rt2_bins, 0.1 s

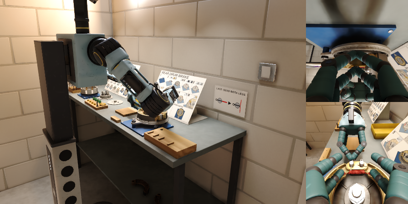R 419 -2 132, -3 91 -42, 100 3 0, 54, tips 19 -35 131, 19 35 131, -19 35 131, -19 -35 131. L 403 66 84, 3 -77 -64, 100 4 0, 0, tips 19 5 131, 19 -7 132, -19 -5 131, -19 2 129. Base. Camera -309 -1103 527, 54 79 -29, 82 -57 0

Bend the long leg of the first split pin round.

0 128 128 128 128 128 128 133 128 128 128 128 128 128 128 128 128 128 128 128 129 128 128 128 128 128 254 128 128 128 128 128 128 128 128 128 128 128 128 128 128 128
